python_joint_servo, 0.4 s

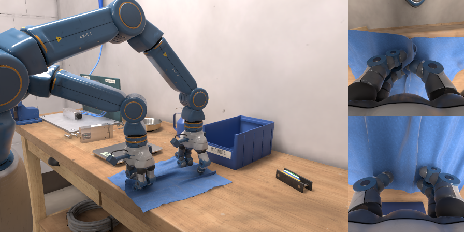R joints 28 53 -34 79 20 39 -101, 390 -568 23, 0 -1 -100, 77 64 -1, 45, tips 0 -34 116, 15 33 117, -15 33 118. L joints -54 106 39 33 -56 68 -53, 264 -411 17, 1 -3 -100, 72 69 -1, 0, tips 0 8 110, 16 -7 112, -15 -8 113. Torso joints 287. Camera -481 -541 385, 97 4 -23, 4 -100 0
right.servo_j([0.490, 0.924, -0.595, 1.373, 0.350, 0.688, -1.755])
right.gripper.move(0.045)
right.move_thumb(0.000, -0.034, 0.116)
right.move_index(0.015, 0.033, 0.117)
right.move_middle(-0.015, 0.033, 0.118)
left.servo_j([-0.949, 1.849, 0.676, 0.583, -0.971, 1.192, -0.928])
left.gripper.move(0.000)
left.move_thumb(0.000, 0.008, 0.110)
left.move_index(0.016, -0.007, 0.112)
left.move_middle(-0.015, -0.008, 0.113)
torso.move(0.287)

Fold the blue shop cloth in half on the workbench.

right.servo_j([0.494, 0.931, -0.592, 1.371, 0.351, 0.684, -1.756])
right.gripper.move(0.043)
right.move_thumb(0.000, -0.033, 0.116)
right.move_index(0.015, 0.032, 0.117)
right.move_middle(-0.015, 0.032, 0.118)
left.servo_j([-0.952, 1.856, 0.677, 0.570, -0.970, 1.195, -0.934])
left.move_thumb(0.000, 0.004, 0.107)
left.move_index(0.015, -0.004, 0.110)
left.move_middle(-0.015, -0.003, 0.110)
